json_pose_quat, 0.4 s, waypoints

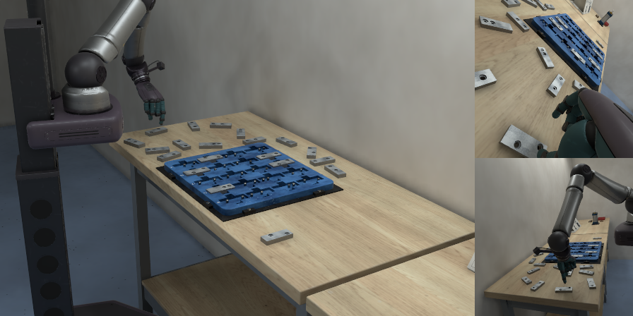R 308 390 60, -1 -1 -100, 42 -91 0, 34, tips 15 13 124, 15 81 126, 6 43 74, -10 40 66, -21 39 59. Base. Camera -7 -1902 810, 24 90 -37, 97 -26 0
{"arm": {"position": [0.308, 0.390, 0.060], "rotation": [0.004, 0.977, 0.213, -0.007], "gripper": 0.034, "thumb": [0.015, 0.013, 0.124], "index": [0.015, 0.081, 0.126], "middle": [0.006, 0.043, 0.074], "ring": [-0.010, 0.040, 0.066], "little": [-0.021, 0.039, 0.059]}, "base": [0.000, 0.000, 0.000]}

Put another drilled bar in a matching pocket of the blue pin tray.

{"arm": {"position": [0.304, 0.414, 0.060], "rotation": [0.002, 0.976, 0.218, -0.002], "index": [0.015, 0.080, 0.126]}}
